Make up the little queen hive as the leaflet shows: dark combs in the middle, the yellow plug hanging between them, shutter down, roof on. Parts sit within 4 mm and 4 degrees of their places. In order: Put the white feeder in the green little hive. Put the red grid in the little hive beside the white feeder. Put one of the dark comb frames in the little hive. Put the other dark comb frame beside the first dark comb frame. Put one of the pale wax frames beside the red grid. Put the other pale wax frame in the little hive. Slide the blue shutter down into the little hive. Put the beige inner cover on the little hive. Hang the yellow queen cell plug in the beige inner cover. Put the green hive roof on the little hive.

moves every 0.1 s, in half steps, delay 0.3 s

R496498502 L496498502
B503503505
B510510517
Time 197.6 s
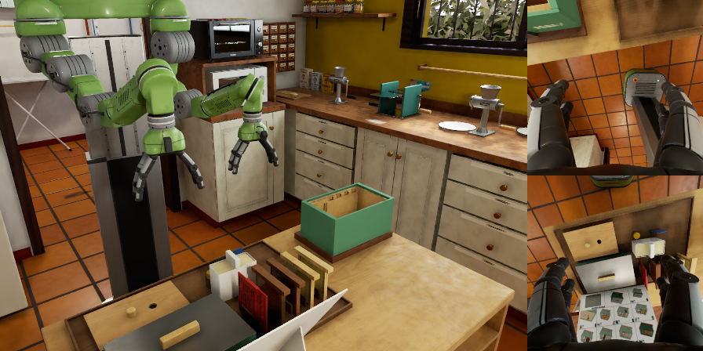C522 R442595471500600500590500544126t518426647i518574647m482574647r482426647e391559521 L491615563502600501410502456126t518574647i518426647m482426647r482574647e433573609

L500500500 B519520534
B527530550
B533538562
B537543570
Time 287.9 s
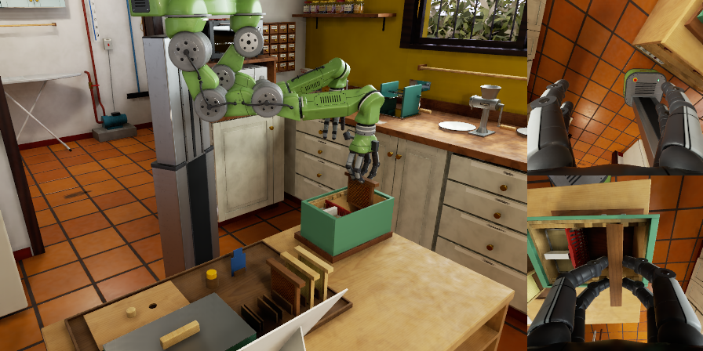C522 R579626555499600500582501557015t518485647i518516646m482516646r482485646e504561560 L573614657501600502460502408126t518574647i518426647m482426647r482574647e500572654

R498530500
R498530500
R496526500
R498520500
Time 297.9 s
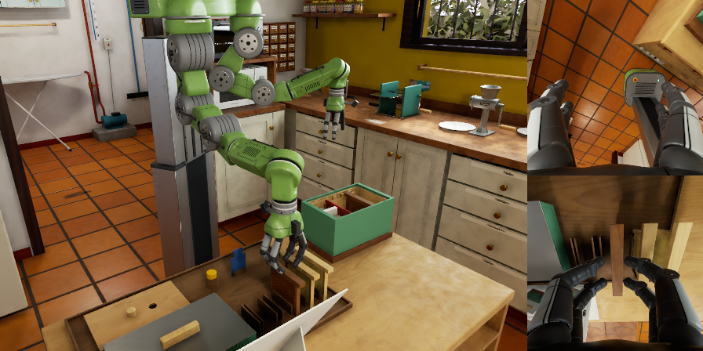C522 R512644462499600500580500560026t518479647i518521646m482521646r482479646e471577527 L573614657501600502460502408126t518574647i518426647m482426647r482574647e500572654

hold
hold
hold
R500498504
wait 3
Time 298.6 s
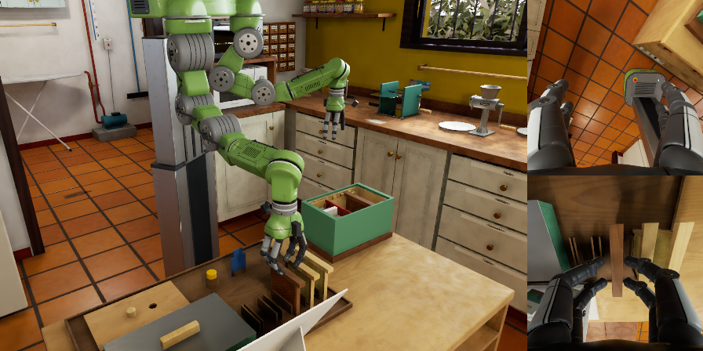C522 R512644462500600500580501560026t518479647i518521646m482521646r482479646e471577528 L573614657501600502460502408126t518574647i518426647m482426647r482574647e500572654

R500502502
R500504502
R500510504
R500512504
R498514502
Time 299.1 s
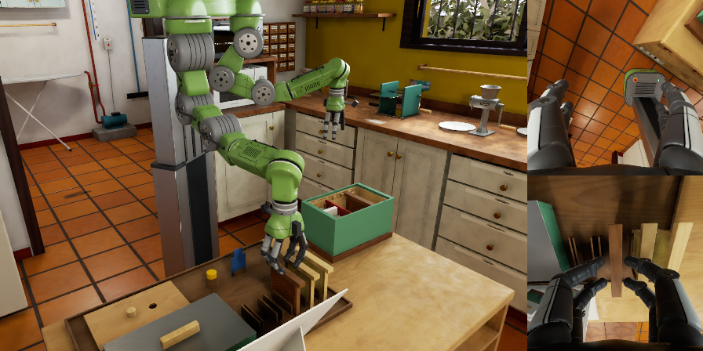C522 R512645463499600500580501560026t518479647i518521646m482521646r482479646e471577528 L573614657501600502460502408126t518574647i518426647m482426647r482574647e500572654

R498512500
R498512502
R498510504
hold
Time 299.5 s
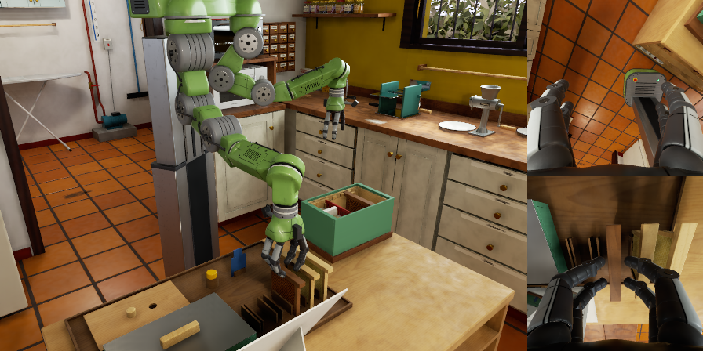C522 R512647463499600500580501560026t518479647i518521646m482521646r482479646e471578528 L573614657501600502460502408126t518574647i518426647m482426647r482574647e500572654

hold
hold
Rt500506500i500496500m500495500r500505500
hold
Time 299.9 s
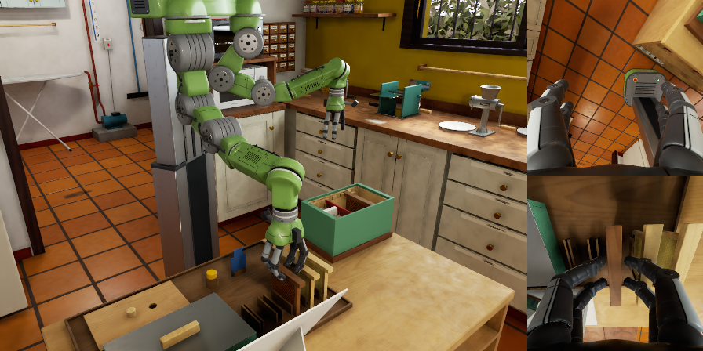C522 R512649463500600500580501560026t518479647i518521646m482521646r482479646e471579528 L573614657501600502460502408126t518574647i518426647m482426647r482574647e500572654

Rt500506500i500496500m500495500
Ri500495500m500498500r500505500
Rt500503499i500497499m500497499r500503499
Rt500507497i500492497m500491497r500508497
Rt500510495i500486494m500485494r500513494
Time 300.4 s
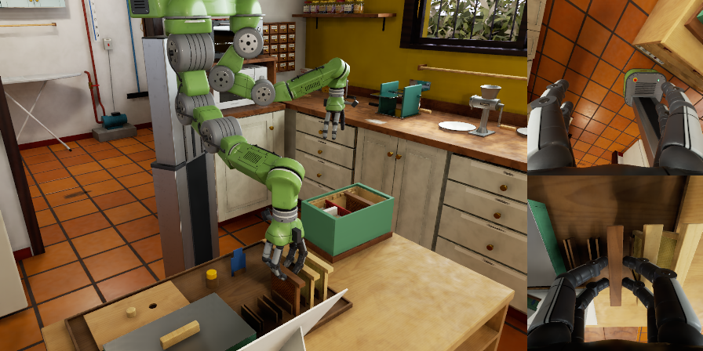C522 R512649463500600500580501560016t518485647i518517647m482517647r482484646e471579528 L573614657501600502460502408126t518574647i518426647m482426647r482574647e500572654

Rt500511495i500485494m500484493r500514494
Rt500510496m500485494
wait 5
R500492502
R498482502
R498470502
R500460500
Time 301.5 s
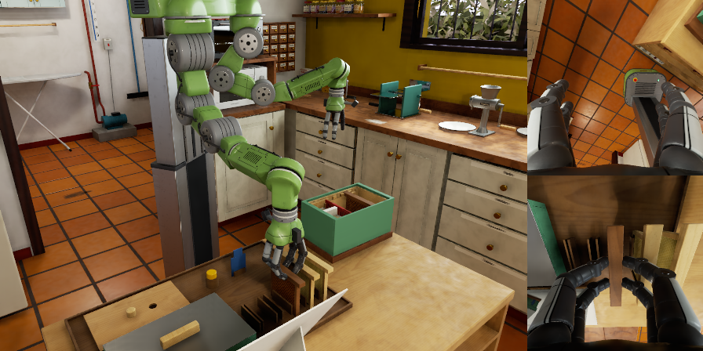C522 R512649463499600500580501560015t518486646i518517646m482516646r482485646e471579528 L573614657501600502460502408126t518574647i518426647m482426647r482574647e500572654

R500450500
R498444502
R496440502
R498438502
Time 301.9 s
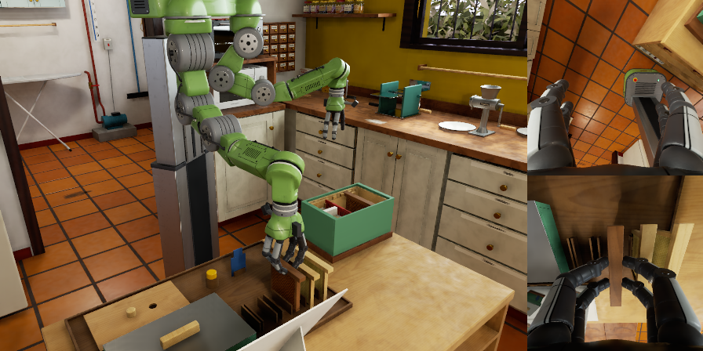C522 R512642463500600499580501560015t518486646i518517646m482516646r482485646e471576528 L573614657501600502460502408126t518574647i518426647m482426647r482574647e500572654

R498438502
R500438502
R498438502
R498438504
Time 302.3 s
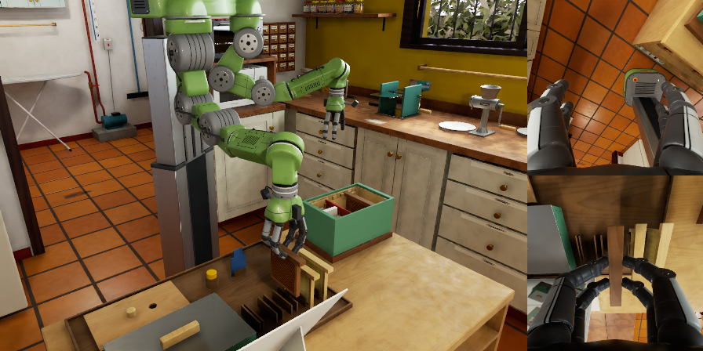C522 R512631463500600499580501560015t518486646i518517646m482516646r482485646e471571528 L573614657501600502460502408126t518574647i518426647m482426647r482574647e500572654

R498440504
R502444506
R509454514
R515468527
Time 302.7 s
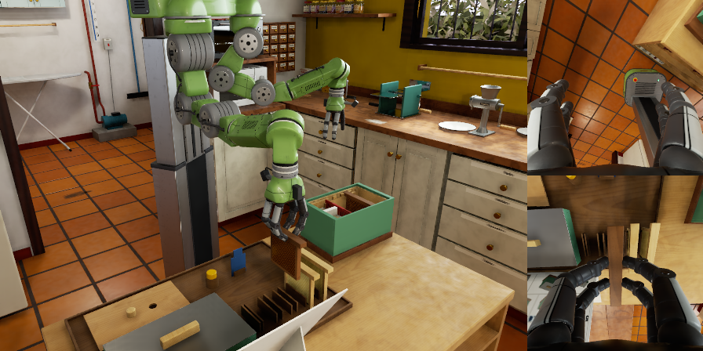C522 R512618463500600499580501560015t518486646i518517646m482516646r482485646e471565528 L573614657501600502460502408126t518574647i518426647m482426647r482574647e500572654

R523482537
R528492545
R530496551502502500500e509510520 Le502498500
R532498553e509514520
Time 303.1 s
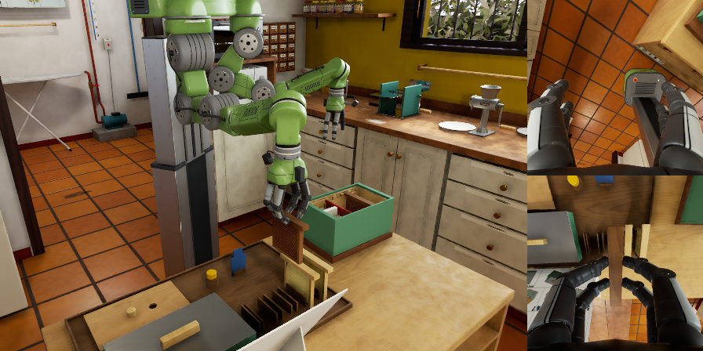C522 R514610467500600499580501560015t518486646i518517646m482516646r482485646e472561530 L573614657501600502460502408126t518574647i518426647m482426647r482574647e500572654

R532498551e509508520
R532500549e509502518
R530498547e509508518 Le502498500
R530498549e509510516
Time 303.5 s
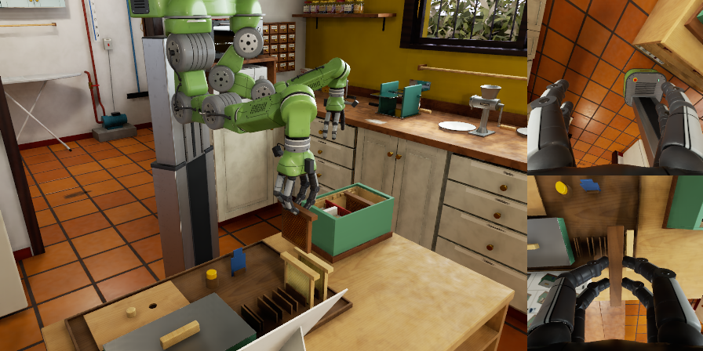C522 R521610477500600500581501559015t518486646i518517646m482516646r482485646e473563535 L573614657501600502460502408126t518574647i518426647m482426647r482574647e500572654

R530498549e509506518
R530498549e509500518
R528496551e509502516
R528496551e509508516 Le502500500
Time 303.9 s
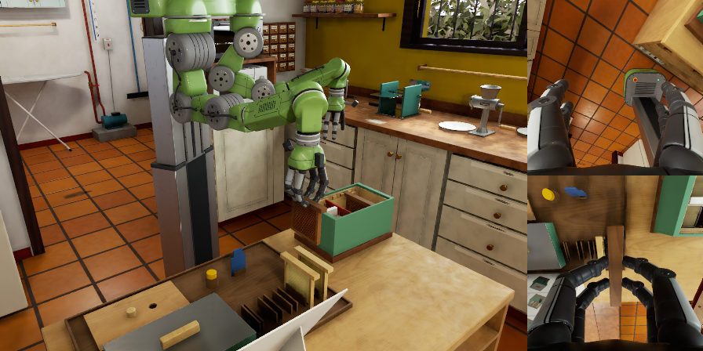C522 R528610487499600500581501559015t518486646i518517646m482516646r482485646e475565539 L573614657501600502460502408126t518574647i518426647m482426647r482574647e500572654

R528496551500502500500e511504516
R530496551e511498516
R532498553e513496515
R532498551
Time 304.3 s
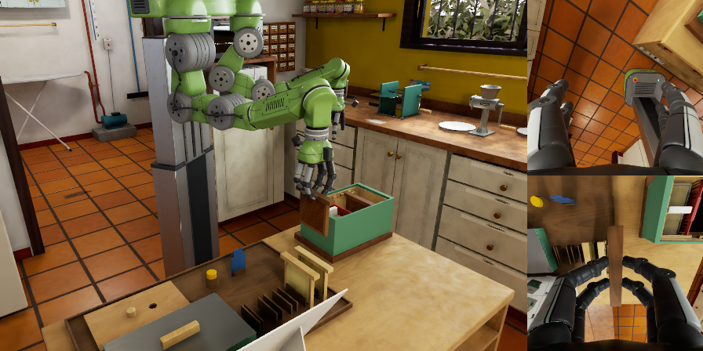C522 R535609497499600500581501559015t518486646i518517646m482516646r482485646e476565542 L573614657501600502460502408126t518574647i518426647m482426647r482574647e500572654

R532496549
R532496549
R532494549
R530494549
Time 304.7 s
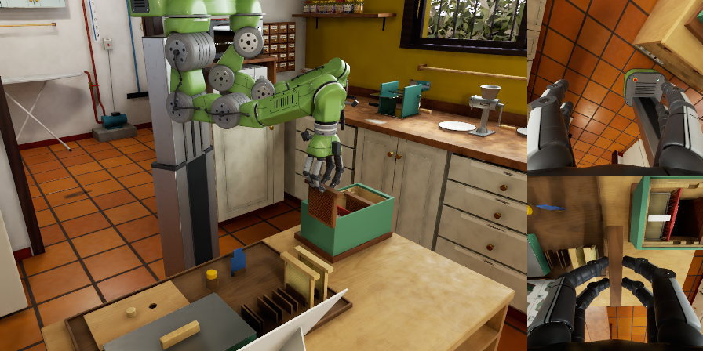C522 R543609508499600499581501558015t518486646i518517646m482516646r482485646e479564545 L573614657501600502460502408126t518574647i518426647m482426647r482574647e500572654

R530494549
R528498547
R528498547
R528498549500502498500
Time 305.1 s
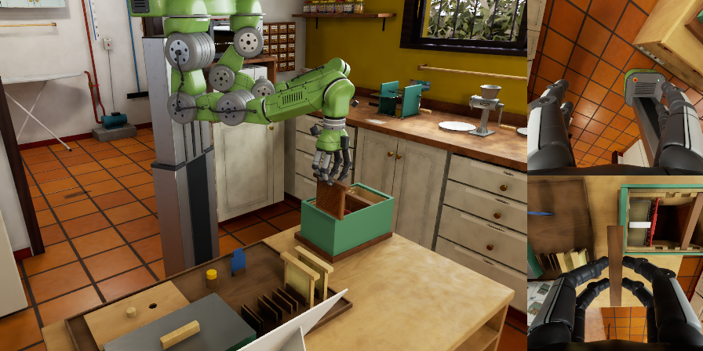C522 R549608517499600499581501558015t518486646i518517646m482516646r482485646e482563548 L573614657501600502460502408126t518574647i518426647m482426647r482574647e500572654

R530496549
R532496551
R532496551
R530496551
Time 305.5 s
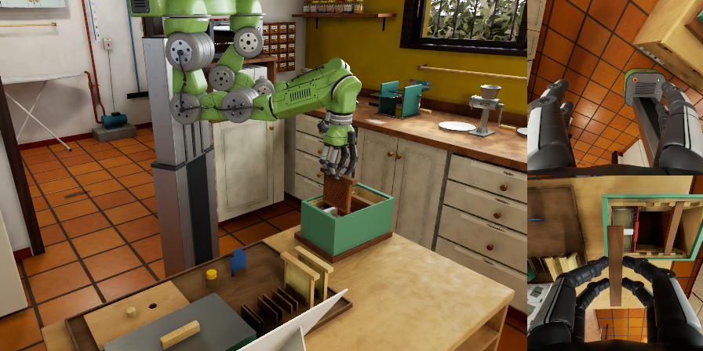C522 R555608527499600499582501558015t518486646i518517646m482516646r482485646e486562551 L573614657501600502460502408126t518574647i518426647m482426647r482574647e500572654

R530494549
R530496549
R530496547
R530498547502502500500
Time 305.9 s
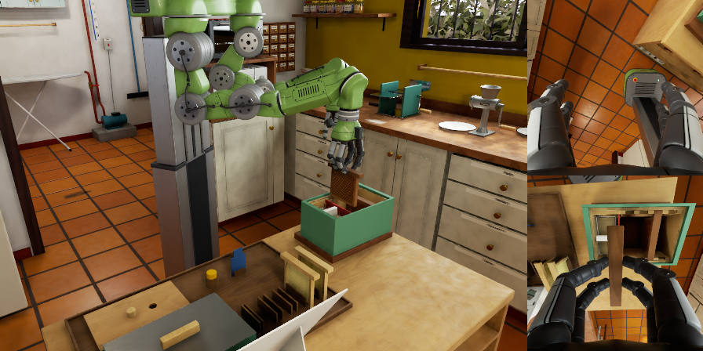C522 R563608538499600499582501557015t518486646i518517646m482516646r482485646e491559554 L573614657501600502460502408126t518574647i518426647m482426647r482574647e500572654

R526504541
R519514535
R509530520500500498500
R500544510
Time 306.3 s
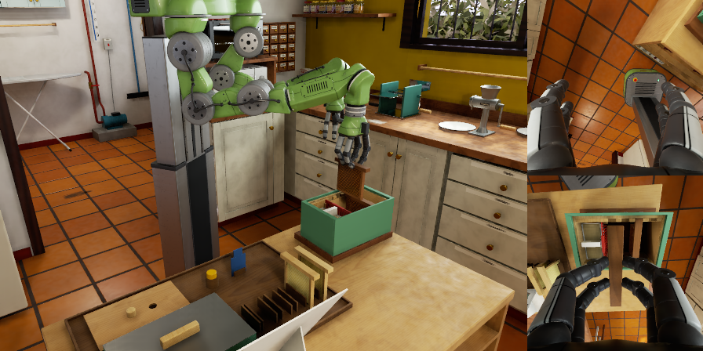C522 R569608547499600500582501557015t518486646i518517646m482516646r482485646e497557557 L573614657501600502460502408126t518574647i518426647m482426647r482574647e500572654

R496554502
R494558500
R496560500
R496558500
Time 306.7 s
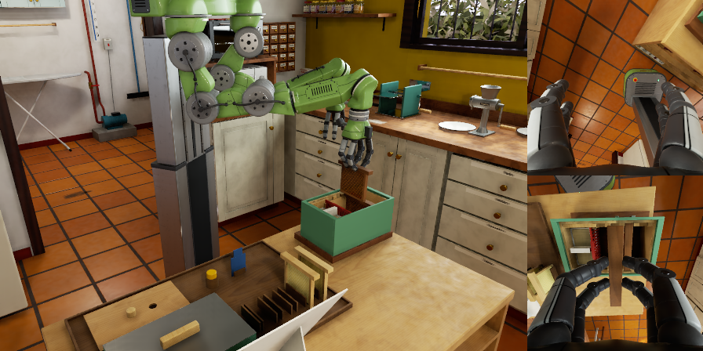C522 R572616551499600500582501557015t518486646i518517646m482516646r482485646e497561558 L573614657501600502460502408126t518574647i518426647m482426647r482574647e500572654

R496558500
R496556500
R498550500
R498542498
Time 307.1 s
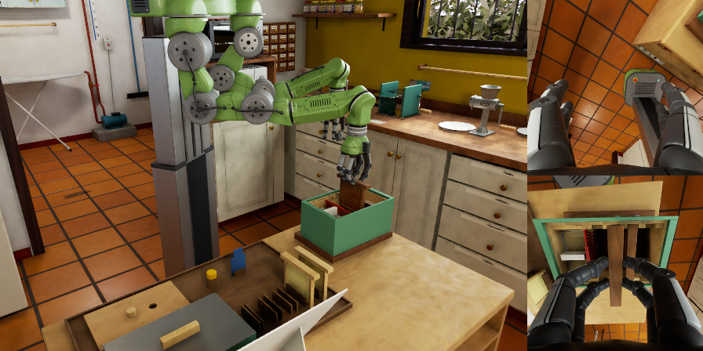C522 R571627551499600500582501557015t518486646i518517646m482516646r482485646e497567559 L573614657501600502460502408126t518574647i518426647m482426647r482574647e500572654

R498530498
R498520498
R498510500
R498502500
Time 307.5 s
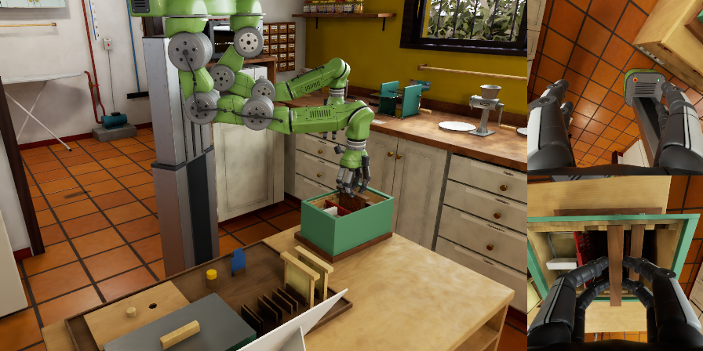C522 R571638551499600500582501557015t518486646i518517646m482516646r482485646e497571558 L573614657501600502460502408126t518574647i518426647m482426647r482574647e500572654

hold
hold
hold
hold
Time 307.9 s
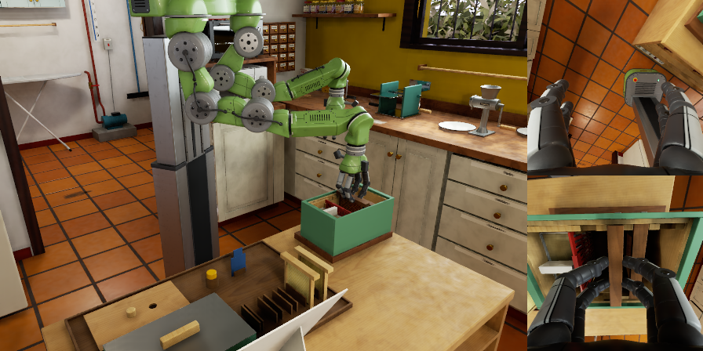C522 R572639551500600500582500557015t518486646i518517646m482516646r482485646e497572558 L573614657501600502460502408126t518574647i518426647m482426647r482574647e500572654

hold
R496498498
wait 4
R498500500
R498500500500498500500
R498502500
hold
R498502498
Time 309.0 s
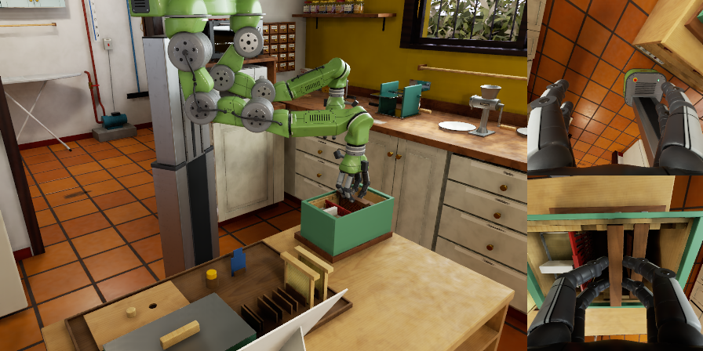C522 R571640551500600500582500557015t518486646i518517646m482516646r482485646e497572558 L573614657501600502460502408126t518574647i518426647m482426647r482574647e500572654

R498502498
R496504500
R496504500
R498504500500498500500t500509497i500485494m500485494r500513495
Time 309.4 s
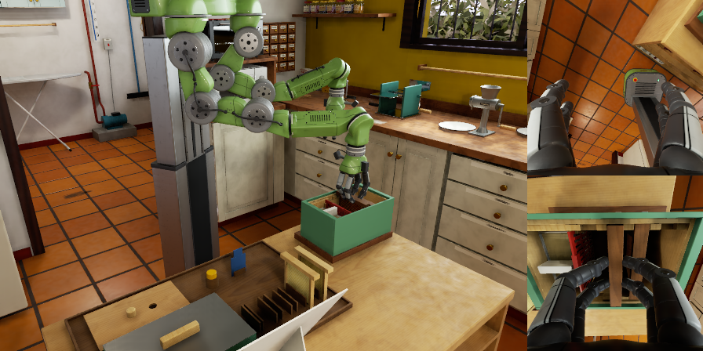C522 R572640551499600500582501558015t519486646i518517646m482516646r482485646e497572558 L573614657501600502460502408126t518574647i518426647m482426647r482574647e500572654

R498502498
R498502498
hold
R498502498
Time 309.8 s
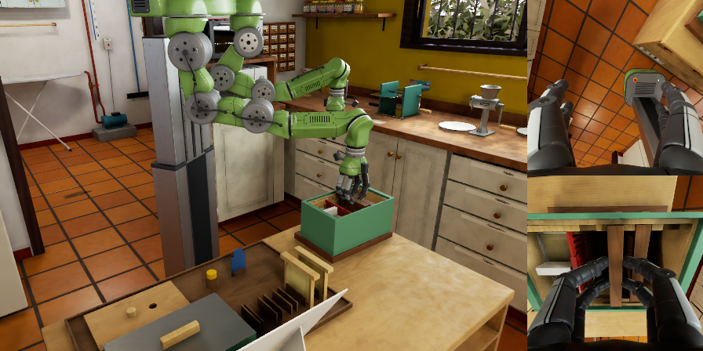C522 R572641551499600500581501558015t519485647i518516646m482516646r482485646e497572558 L573614657501600502460502408126t518574647i518426647m482426647r482574647e500572654

hold
R498502498
R498498498
hold
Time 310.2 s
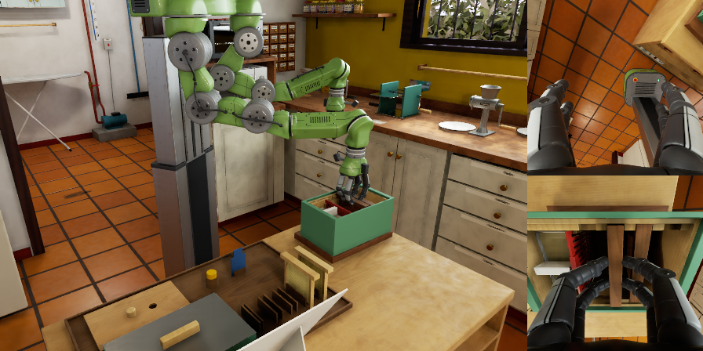C522 R571642551499600500581501558015t519485647i518516646m482516646r482485646e497573558 L573614657501600502460502408126t518574647i518426647m482426647r482574647e500572654

hold
hold
hold
hold
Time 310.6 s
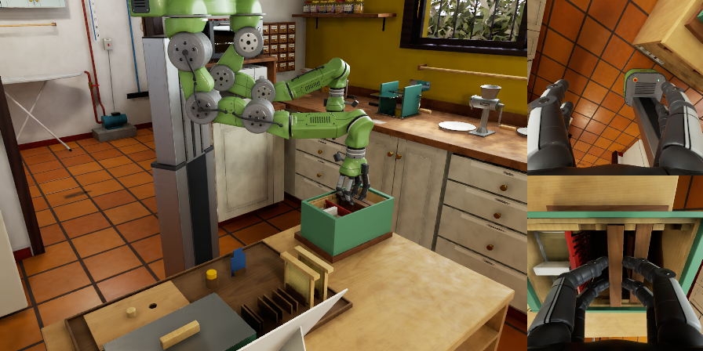C522 R571642551499600500581501558015t519485647i518516646m482516646r482485646e497573558 L573614657501600502460502408126t518574647i518426647m482426647r482574647e500572654

hold
hold
R496500500
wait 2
R498500500
hold
R498500500
R498502500
hold
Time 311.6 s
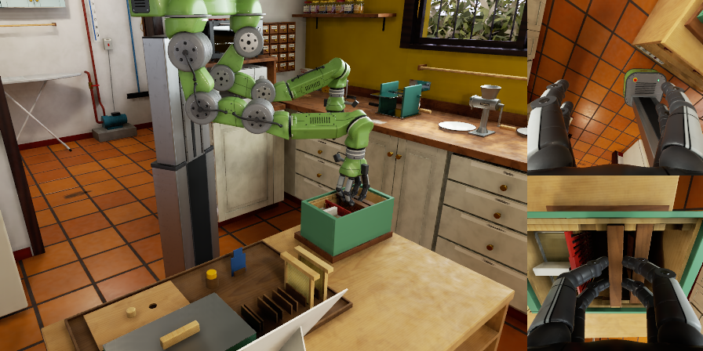C522 R571642551499600500581501558015t519485647i518516646m482516646r482485646e497573558 L573614657501600502460502408126t518574647i518426647m482426647r482574647e500572654

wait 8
R496500500t500505498i500493497m500493498r500507498
R496498498t500501500i500499500m500499500r500501500
R496496498t500499500i500501500m500501500r500499500
Rt500498500i500501500m500501500r500499500
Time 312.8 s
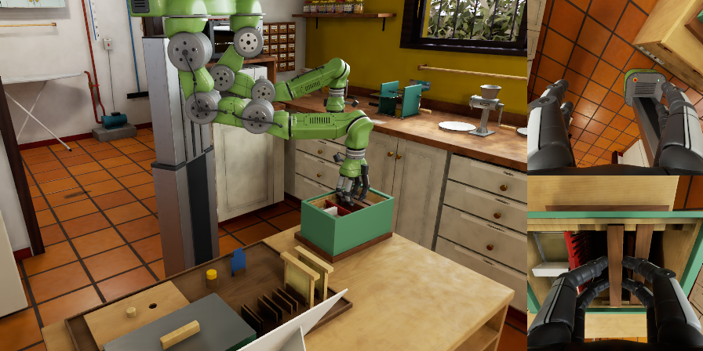C522 R571643551500600500581500558015t519485647i518516646m482515646r482485646e497573558 L573614657501600502460502408126t518574647i518426647m482426647r482574647e500572654

Rt500498500i500502500m500502500r500498500
Rt500498500
hold
hold
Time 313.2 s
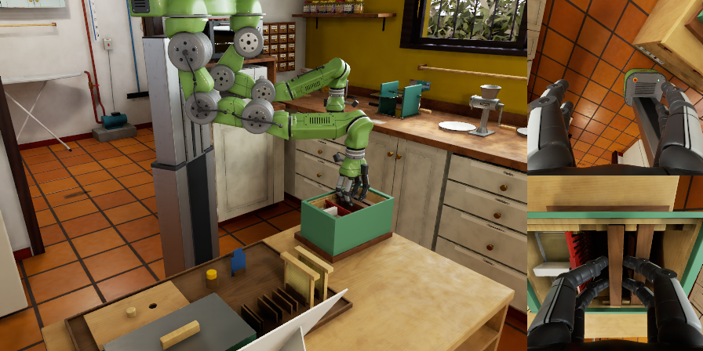C522 R571642551499600500581501558019t519483647i518518646m482517646r482483647e497573558 L573614657501600502460502408126t518574647i518426647m482426647r482574647e500572654

R498488500m500501499r500501499
R498476500t500498499i500503499m500503499r500499499
R498464498t500497500i500502500m500502500r500498500
R496458496t500498500i500500501
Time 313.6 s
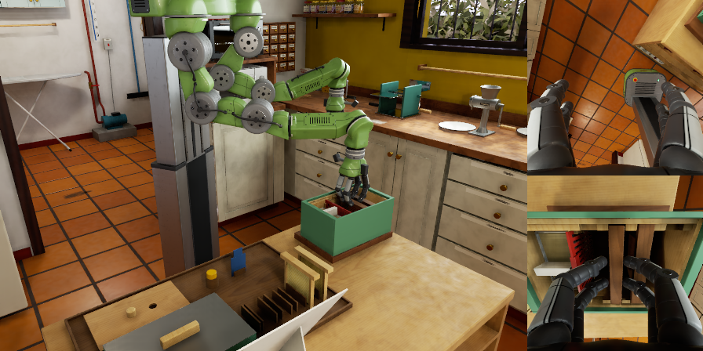C522 R571642550499600500581501558022t519482647i518520646m482519646r482481647e497573558 L573614657501600502460502408126t518574647i518426647m482426647r482574647e500572654

R490458488
R483464475i500499500r500499500
R474478459
R466492445
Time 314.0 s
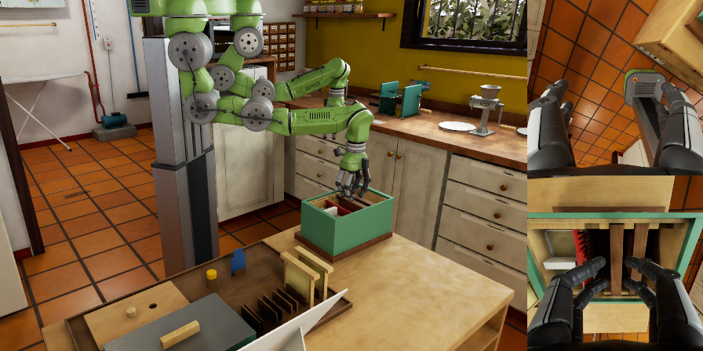C522 R571634549500600500581500558026t519479647i518521647m482521646r482480646e496570558 L573614657501600502460502408126t518574647i518426647m482426647r482574647e500572654

R460500436i500501500
R460502436
R460502438
R458502438
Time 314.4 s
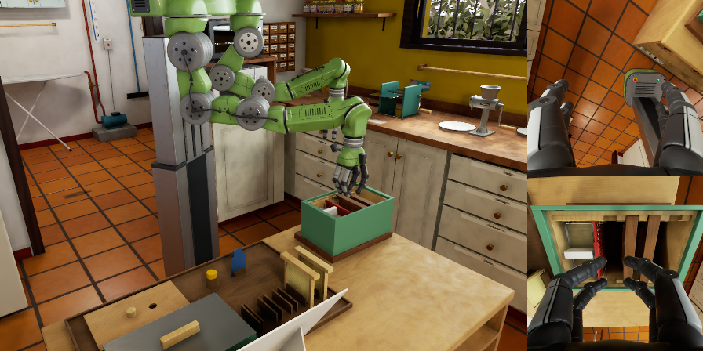C522 R565631539500600500581500558025t519479647i518520646m482521646r482480646e491570555 L573614657501600502460502408126t518574647i518426647m482426647r482574647e500572654

R458502438
R458504436500498500500
R460504436
R462504439
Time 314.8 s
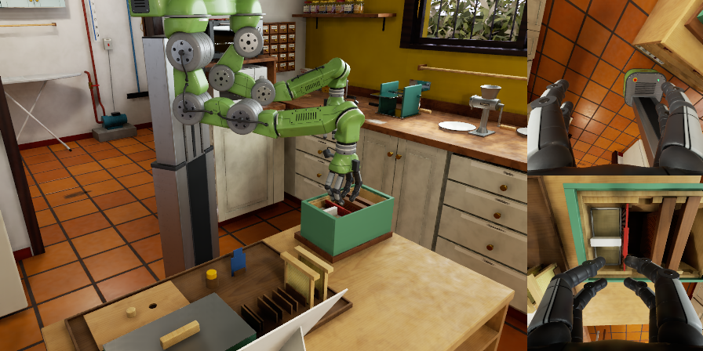C522 R558632528500600500581500558026t519479647i518521646m482521646r482480646e485572551 L573614657501600502460502408126t518574647i518426647m482426647r482574647e500572654

R462502441
R462502441
R462502439
R462502439
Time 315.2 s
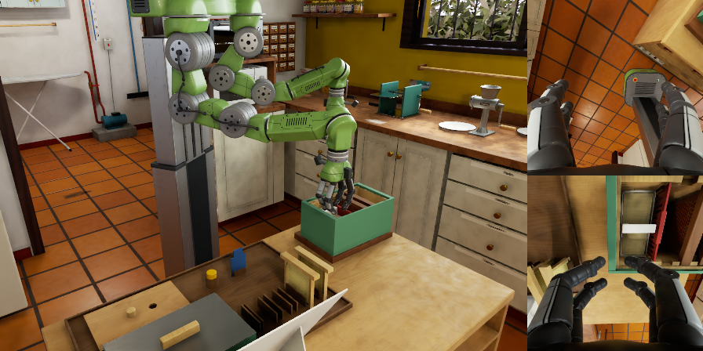C522 R550633516500600501581500559026t519479647i518521646m482521646r482480646e481573547 L573614657501600502460502408126t518574647i518426647m482426647r482574647e500572654

R462502439
R462502441
R460502438
R460504436
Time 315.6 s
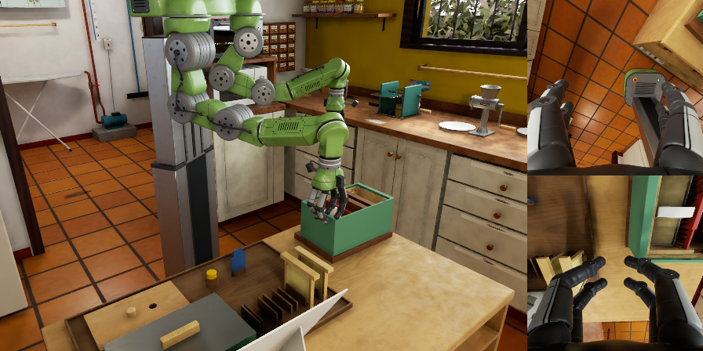C522 R542633503500600501581500559026t519479647i518521646m482521646r482480646e478574543 L573614657501600502460502408126t518574647i518426647m482426647r482574647e500572654

R460502436
R460502438498498500500e495508476
R460502438e495508474
R460506438e497506472 Le502502500
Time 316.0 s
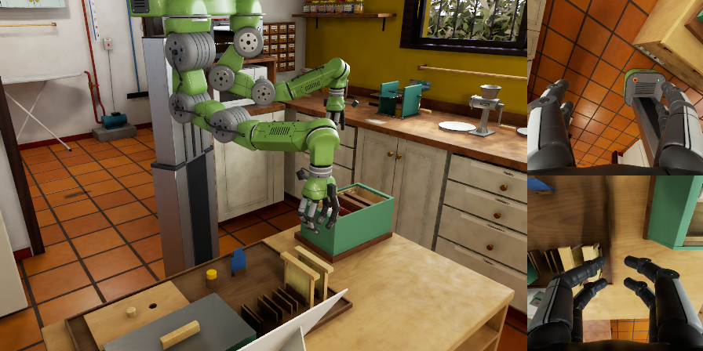C522 R535634490500600501581500559026t519479647i518521646m482521646r482480646e476575538 L573614657501600502460502408126t518574647i518426647m482426647r482574647e500572654

R462512441e497506472 Le502496500
R462524449
R471530463
R481532477
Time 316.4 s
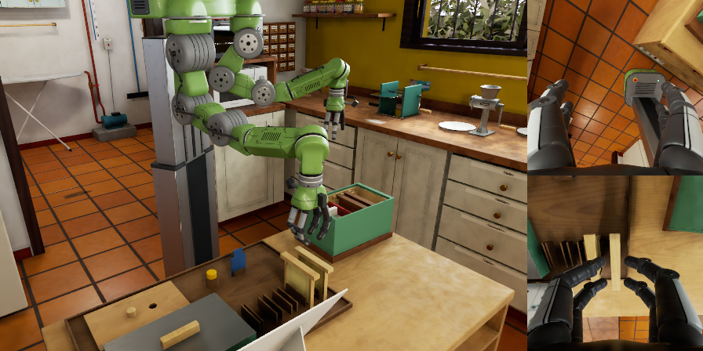C522 R527635477500600501580500560026t519479647i518521646m482521646r482480646e475576533 L573614657501600502460502408126t518574647i518426647m482426647r482574647e500572654

R490528490
R496522496
R498512500
hold
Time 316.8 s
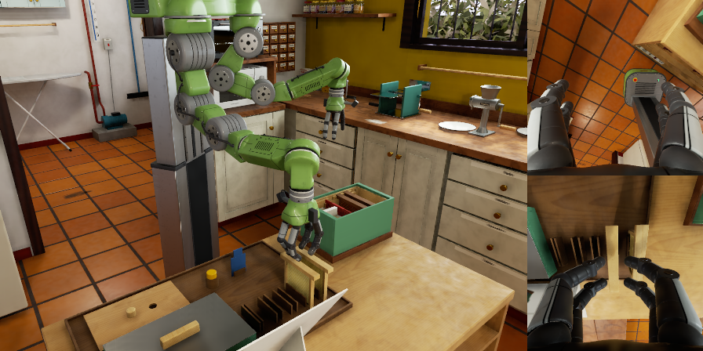C522 R522642470500600501580500560026t519479647i518521646m482521646r482480646e474578530 L573614657501600502460502408126t518574647i518426647m482426647r482574647e500572654

hold
hold
hold
hold
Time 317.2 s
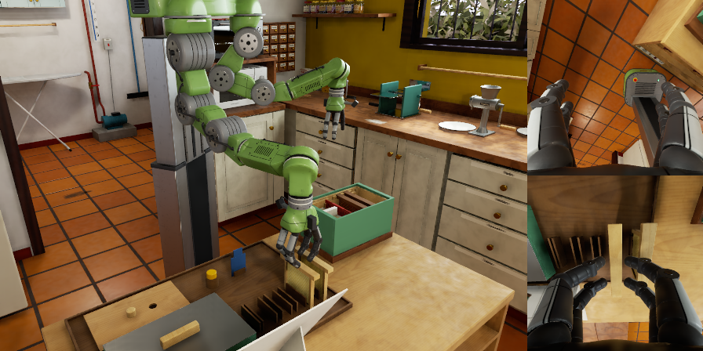C522 R521644470500600500580500560026t519479647i518521646m482521646r482480646e474579530 L573614657501600502460502408126t518574647i518426647m482426647r482574647e500572654

hold
R500498504
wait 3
R498502502
R498508502
